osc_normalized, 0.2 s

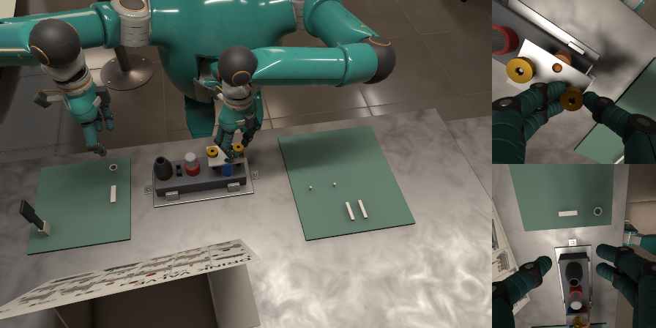R 446 -292 206, 0 1 -100, -100 1 0, 48, tips 0 -33 146, 12 32 146, -12 32 147. L 449 -10 125, 0 0 -100, -50 87 0, 17, tips 0 17 145, 12 -16 146, -12 -17 146. Base. Camera 979 -81 821, -56 9 -82, 16 99 1

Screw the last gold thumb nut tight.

[0.000, 0.000, 0.000, 0.000, 0.000, 0.000, 0.24, 0.000, 0.000, 0.000, 0.000, 0.000, 0.000, 0.000, 0.000, 0.000, -0.001, 0.003, 0.000, 0.005, 0.000, -0.189, 0.97, 0.000, 0.000, 0.000, 0.000, 0.000, 0.000, 0.000, 0.000, 0.000, 0.000, 0.000, 0.000]
